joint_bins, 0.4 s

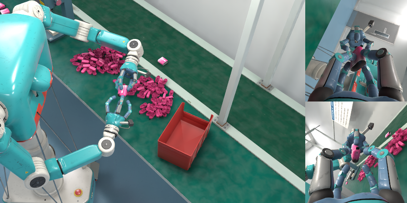R joints 14 2 -26 82 114 -49 98, 419 67 152, 21 95 24, -24 29 -93, 46, tips 0 -30 123, 29 0 123, 0 29 123, -29 0 123. L joints 30 37 -28 86 -60 75 -18, 429 123 164, -18 -95 -24, 85 -27 45, 31, tips 0 22 121, 8 0 121, 0 -23 122, -17 0 125. Torso joints 449. Camera 539 -938 1376, 1 64 -77, 100 2 3

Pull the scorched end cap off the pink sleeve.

132 123 126 124 126 132 128 92 128 128 128 128 128 128 128 128 128 128 128 128 128 128 128 128 128 128 128 32 128 128 128 128 128 129 128 128 129 128 128 128 128
